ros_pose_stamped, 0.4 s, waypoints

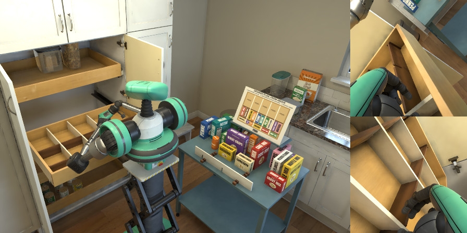R 584 -41 998, 36 2 -93, 5 100 4, 24, tips 15 27 124, 24 67 126, 7 66 125, -10 40 66, -21 39 59. L 384 -36 997, 23 -1 -97, 1 100 -1, 13, tips 15 -27 124, 15 -66 125, 7 -43 74, -10 -40 66, -21 -39 60. Base. Camera -1056 829 2153, 62 -60 -50, -68 -73 4
right_pose: {position: {x: 0.5843, y: -0.0408, z: 0.9985}, orientation: {x: 0.026, y: 0.983, z: 0.017, w: 0.182}}
right_gripper: {position: 0.0241}
right_thumb: {thumb_x: 0.0151, thumb_y: 0.0272, thumb_z: 0.1245}
right_index: {index_x: 0.0238, index_y: 0.0666, index_z: 0.1257}
right_middle: {middle_x: 0.0067, middle_y: 0.0661, middle_z: 0.1255}
right_ring: {ring_x: -0.0099, ring_y: 0.0404, ring_z: 0.0661}
right_little: {little_x: -0.0210, little_y: 0.0393, little_z: 0.0593}
left_pose: {position: {x: 0.3844, y: -0.0362, z: 0.9966}, orientation: {x: 0.006, y: 0.994, z: -0.004, w: 0.113}}
left_gripper: {position: 0.0131}
left_thumb: {thumb_x: 0.0148, thumb_y: -0.0267, thumb_z: 0.1242}
left_index: {index_x: 0.0153, index_y: -0.0663, index_z: 0.1251}
left_middle: {middle_x: 0.0067, middle_y: -0.0432, middle_z: 0.0738}
left_ring: {ring_x: -0.0098, ring_y: -0.0403, ring_z: 0.0661}
left_little: {little_x: -0.0215, little_y: -0.0388, little_z: 0.0597}
base: {forward: 0.0000, left: 0.0000, turn_left: 0.000}

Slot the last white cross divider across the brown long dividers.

right_pose: {position: {x: 0.5423, y: -0.1137, z: 1.0367}, orientation: {x: 0.257, y: 0.950, z: -0.033, w: 0.174}}
right_thumb: {thumb_x: 0.0153, thumb_y: 0.0273, thumb_z: 0.1245}
right_index: {index_x: 0.0231, index_y: 0.0666, index_z: 0.1257}
right_ring: {ring_x: -0.0099, ring_y: 0.0404, ring_z: 0.0662}
right_little: {little_x: -0.0207, little_y: 0.0393, little_z: 0.0593}
left_pose: {position: {x: 0.3877, y: 0.0808, z: 1.0845}, orientation: {x: -0.047, y: 0.993, z: 0.006, w: 0.109}}
left_gripper: {position: 0.0126}
left_thumb: {thumb_x: 0.0147, thumb_y: -0.0268, thumb_z: 0.1242}
left_index: {index_x: 0.0152, index_y: -0.0660, index_z: 0.1251}
left_middle: {middle_x: 0.0066, middle_y: -0.0434, middle_z: 0.0739}
left_little: {little_x: -0.0213, little_y: -0.0388, little_z: 0.0597}
base: {forward: -0.0001, left: 0.0000, turn_left: 0.000}
